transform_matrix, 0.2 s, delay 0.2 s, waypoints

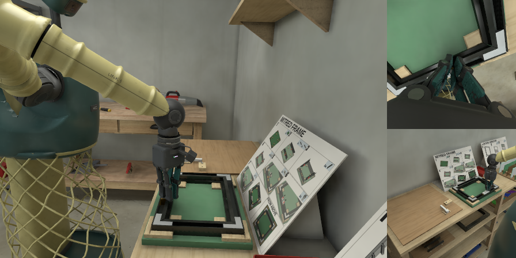R 658 -429 931, 0 0 -100, -58 -81 0, 8. Camera 814 -1078 1294, -13 96 -25, 99 14 3
matrix: 0.813 -0.583 -0.004 0.658 -0.583 -0.813 -0.003 -0.429 -0.002 0.005 -1.000 0.931; gripper: 0.008

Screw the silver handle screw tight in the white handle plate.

matrix: 0.532 -0.846 -0.004 0.652 -0.846 -0.532 0.000 -0.434 -0.002 0.003 -1.000 0.931; gripper: 0.005
